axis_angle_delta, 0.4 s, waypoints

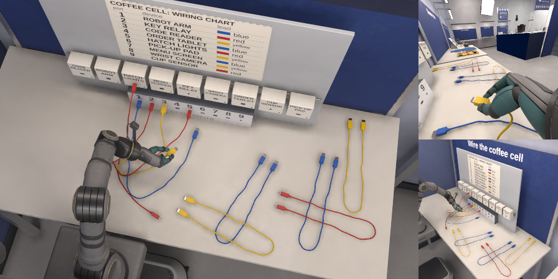R 463 -117 133, 58 -50 -65, -66 -75 0, 5, tips 13 26 104, 13 50 105, 6 37 53. Base. Camera -85 -369 1755, 36 8 -93, 21 -98 0

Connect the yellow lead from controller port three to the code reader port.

position: 0.0 -0.2 0.0; gripper: 0.0; thumb: 0.1 1.5 -0.5; index: 0.2 -1.5 -0.6; middle: 0.0 0.0 0.0
base: 0.0 3.4 0.0
